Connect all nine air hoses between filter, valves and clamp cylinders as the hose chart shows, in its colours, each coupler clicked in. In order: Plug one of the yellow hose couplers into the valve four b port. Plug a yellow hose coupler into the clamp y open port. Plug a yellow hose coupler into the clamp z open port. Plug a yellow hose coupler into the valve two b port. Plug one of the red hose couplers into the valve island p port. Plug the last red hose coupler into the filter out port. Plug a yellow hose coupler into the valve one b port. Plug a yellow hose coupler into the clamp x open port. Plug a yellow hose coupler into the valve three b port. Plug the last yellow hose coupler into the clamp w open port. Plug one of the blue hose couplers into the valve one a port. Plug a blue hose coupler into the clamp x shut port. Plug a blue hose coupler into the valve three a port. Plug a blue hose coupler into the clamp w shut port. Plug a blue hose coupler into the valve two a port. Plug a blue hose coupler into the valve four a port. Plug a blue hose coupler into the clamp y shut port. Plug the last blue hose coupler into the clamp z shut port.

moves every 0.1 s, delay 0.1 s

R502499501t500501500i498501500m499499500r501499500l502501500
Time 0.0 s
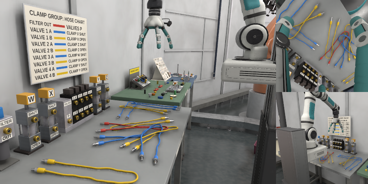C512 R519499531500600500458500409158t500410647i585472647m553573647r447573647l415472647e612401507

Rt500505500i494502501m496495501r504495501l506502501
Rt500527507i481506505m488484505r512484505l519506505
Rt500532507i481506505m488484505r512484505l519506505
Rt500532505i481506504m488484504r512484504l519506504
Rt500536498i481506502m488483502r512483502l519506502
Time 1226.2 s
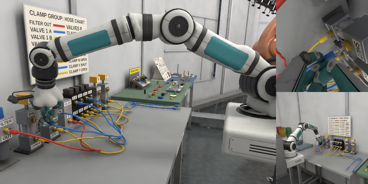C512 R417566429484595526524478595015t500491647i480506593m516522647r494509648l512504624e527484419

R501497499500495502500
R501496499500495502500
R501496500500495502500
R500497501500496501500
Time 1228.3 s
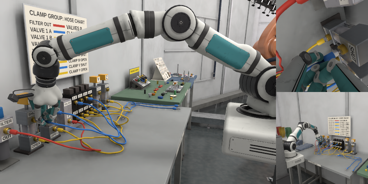C512 R415565429479595525516478596015t500491647i480506593m516522647r493508648l512504624e528483420

R497498502t500508494
R497498503t500509493
R497497503t500511492
R496496503t500513491r506494495
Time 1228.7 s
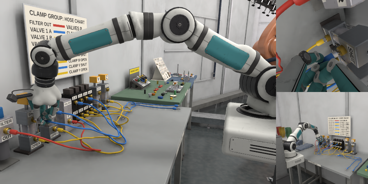C512 R414565429479595525515478596014t500493644i480506593m516522647r493509648l512504624e527484420

R496496504t500514490r507492494
hold
Rt500513491m500499499
hold
Rt500512492m500498499
hold
R498496503
R499496503
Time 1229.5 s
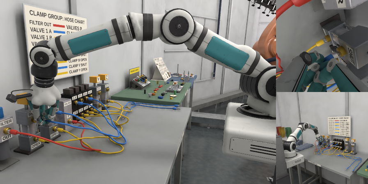C512 R414565429480595524515478596013t500494644i480506593m516521646r493508647l512504624e527485420

R500496503
R501497502
R501497502
R502497502t500506495m499500500
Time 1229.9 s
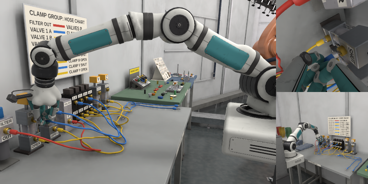C512 R414565429479595525515478596012t500495644i480506593m516521646r493509647l512504624e527484420

R502497502t500505495
Rm499500501
Rt500508493
Rt500512491
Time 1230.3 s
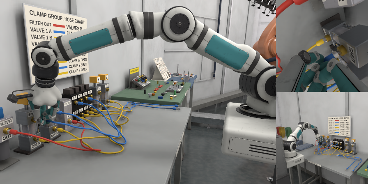C512 R415566429479595525516478596013t500493643i480506593m515522647r494508647l512504624e527483420

Rt500499497m500500499r497504500
Rt500486503r495507501
hold
Rt500486502r497505500
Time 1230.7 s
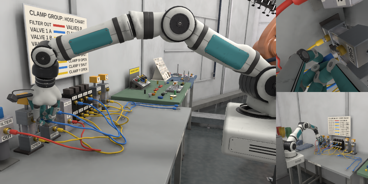C512 R414565429479595525516478596020t500486643i480506593m515521646r491512647l512504624e528483420

Rt500500498r500501499
R502500500t500508495r501499499
Rt500510497
Rt500501503
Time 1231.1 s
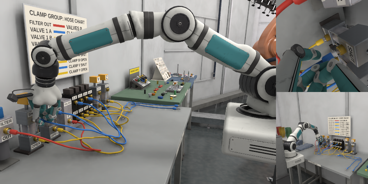C512 R415565429479595525516478596023t500485642i480506593m515522646r490514647l512504624e528483420

Rt500497505
hold
hold
hold
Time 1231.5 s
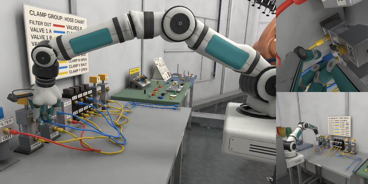C512 R415565429479595525516478596023t500484646i480506593m515522646r491513647l512504624e528483420

hold
R503499501500498502500
R504498502499497504500
R505497502498496505500
R505498502498495505500
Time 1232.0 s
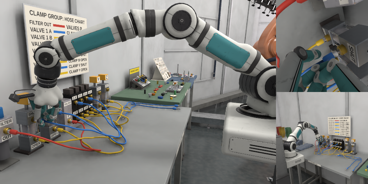C512 R415565429475594523513480597023t500484646i480506593m515522646r491513647l512504624e531478420

R505499502499494505500
R505498502499494505500
R504498502498495505500
R503498502498495505500
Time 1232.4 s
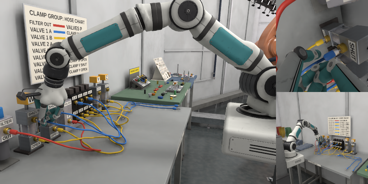C512 R416565430466592519506482598023t500484646i480506593m515522646r491513647l512504624e535472422

R502498501499494505500
R502498501499494505500
R502498501498495505500
R502498501499497504500
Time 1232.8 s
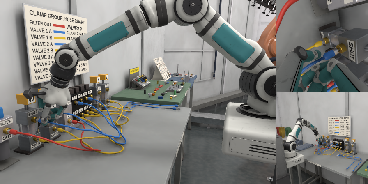C512 R417565430459590515500484599023t500484646i480506593m515522646r491513647l512504624e537469423

R502498501500498503500
hold
hold
hold
